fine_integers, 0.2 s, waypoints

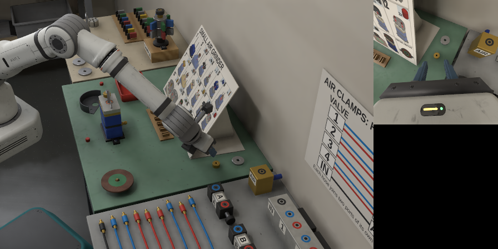R 398 -635 102, 57 0 -82, 1 -100 1, 42. Base. Camera -528 -1378 1128, 59 52 -62, 67 -74 1
39792,-63454,10233,29931,154,9417,4169,0,0,0

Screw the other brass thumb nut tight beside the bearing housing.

43435,-63842,7643,29875,121,9404,4169,19,-1,-2
